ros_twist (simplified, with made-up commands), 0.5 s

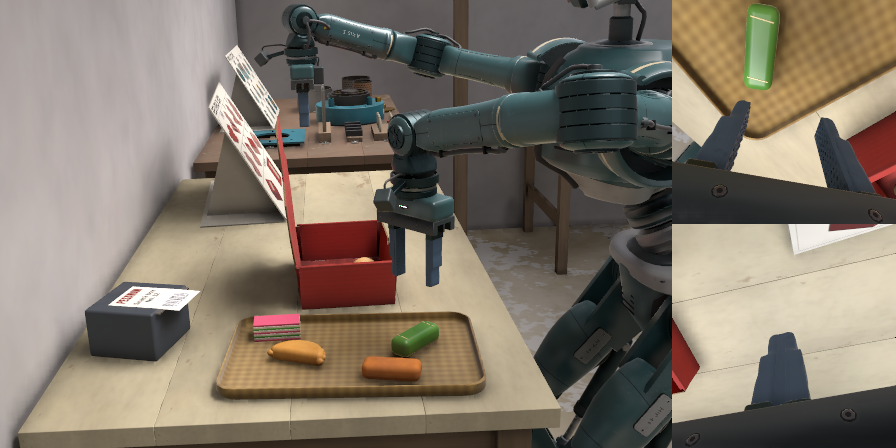R 550 -374 231, 0 0 -100, -3 -100 0, 0. L 408 222 102, 0 -1 -100, 63 -78 1, 56. Base. Camera 579 1367 538, -5 -95 -30, -100 6 -4

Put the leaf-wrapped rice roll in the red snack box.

right_twist: {linear: {x: 0.000, y: 0.000, z: 0.000}, angular: {x: 0.00, y: 0.00, z: 0.00}}
right_gripper: {position: 0.000}
left_twist: {linear: {x: -0.008, y: 0.032, z: -0.007}, angular: {x: 0.00, y: 0.00, z: 0.08}}
left_gripper: {position: 0.056}
cmd_vel: {linear: {x: 0.000, y: 0.000}, angular: {z: 0.000}}
